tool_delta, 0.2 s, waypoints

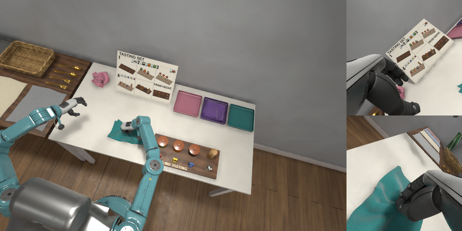R -184 1197 477, -1 100 0, -97 -1 23, 0, tips 16 46 121, 22 53 124, 4 56 124. L -431 999 528, 24 94 25, -47 34 -82, 50, tips 15 -14 125, 21 -79 126, 4 -79 125. Base. Camera 2051, 9 89 46, 100 -10 0

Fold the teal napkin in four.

R500500491500500500500t502513494i498489495m500493497 L500500500500500500501t500500500i500500500m500500500
